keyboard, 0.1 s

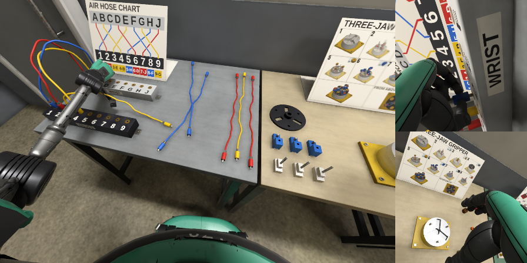R 519 52 127, 0 100 1, 58 -1 82, 96, tips 15 -12 123, 21 106 124, 4 106 125, -13 107 122, -28 104 102. L -456 415 611, -75 44 49, -53 4 -85, 2, tips 17 -34 106, 18 -57 109, 6 -45 62, -10 -43 56, -22 -42 51. Base. Head 5 48. Camera 474, -1 82 58, 100 1 0

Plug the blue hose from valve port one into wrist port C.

L> a1 f3 x2
